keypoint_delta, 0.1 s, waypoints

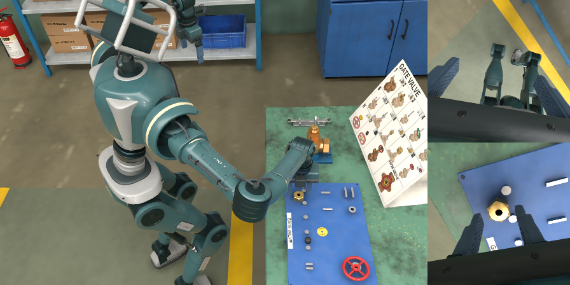R 172 1156 855, 0 100 0, 99 0 -11, 47. L -165 909 1329, 0 100 0, 53 0 -85, 110. Base. Camera 1196, -7 72 69, 100 9 0

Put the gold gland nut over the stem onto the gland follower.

R500512500500500500500500500 L500499500 B500500500
